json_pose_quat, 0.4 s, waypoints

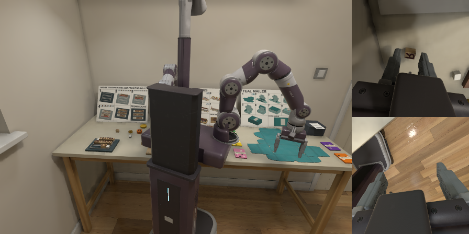R 142 -477 147, 0 0 -100, 0 -100 0, 94. L 542 331 50, -1 1 -100, -98 -19 0, 35. Base. Camera -788 -321 674, 82 40 -41, 44 -90 1
{"right": {"position": [0.142, -0.477, 0.147], "rotation": [0.002, -1.000, 0.000, -0.001], "gripper": 0.094}, "left": {"position": [0.542, 0.331, 0.050], "rotation": [0.001, -0.770, 0.637, 0.004], "gripper": 0.035}, "base": [0.000, 0.000, 0.000]}

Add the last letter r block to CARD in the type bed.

{"left": {"position": [0.541, 0.333, 0.025], "rotation": [0.002, -0.769, 0.640, 0.002]}}
